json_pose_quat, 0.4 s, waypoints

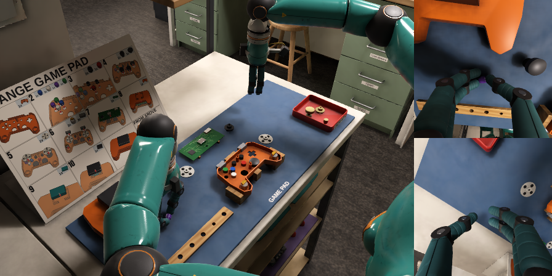R 629 -285 103, 0 0 -100, -61 79 0, 19, tips 0 -19 146, 12 18 147, -12 17 147. L 555 169 28, -1 1 -100, 3 -100 -1, 9, tips 0 13 145, 12 -12 146, -12 -14 146. Base. Camera 147 525 720, 47 -58 -66, -78 -63 0
{"right": {"position": [0.629, -0.285, 0.103], "rotation": [0.000, 0.325, -0.946, 0.000], "gripper": 0.019, "thumb": [0.000, -0.019, 0.146], "index": [0.012, 0.018, 0.147], "middle": [-0.012, 0.017, 0.147]}, "left": {"position": [0.555, 0.169, 0.028], "rotation": [0.007, -1.000, -0.016, 0.004], "gripper": 0.009, "thumb": [0.000, 0.013, 0.145], "index": [0.012, -0.012, 0.146], "middle": [-0.012, -0.014, 0.146]}, "base": [0.000, 0.000, 0.000]}

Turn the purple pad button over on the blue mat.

{"right": {"position": [0.629, -0.285, 0.102], "gripper": 0.020}, "left": {"position": [0.554, 0.169, 0.026], "gripper": 0.005, "thumb": [0.000, 0.012, 0.144], "index": [0.012, -0.011, 0.146], "middle": [-0.012, -0.011, 0.146]}}
